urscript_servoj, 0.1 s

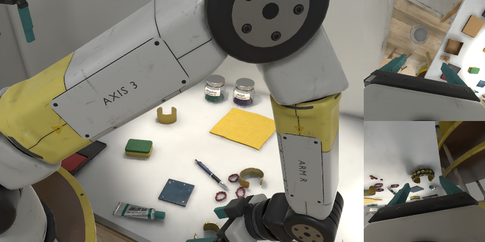R joints 53 44 -6 114 34 57 12, 358 -360 799, 12 70 -71, -99 16 0, 92. L joints 13 19 -8 101 -7 57 -8, 540 350 1024, 0 0 -100, 17 -99 0, 110. Camera -65 -533 1402, 71 39 -58, 48 -88 0
servoj([0.9317, 0.7596, -0.1102, 1.9847, 0.5906, 0.9879, 0.2121]) # right
rq_move(42) # right
servoj([0.2324, 0.3337, -0.1399, 1.7561, -0.1194, 1.0023, -0.1327]) # left
rq_move(0) # left

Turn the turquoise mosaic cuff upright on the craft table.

servoj([0.9365, 0.7867, -0.1068, 1.9747, 0.5961, 0.9736, 0.2017]) # right
rq_move(51) # right
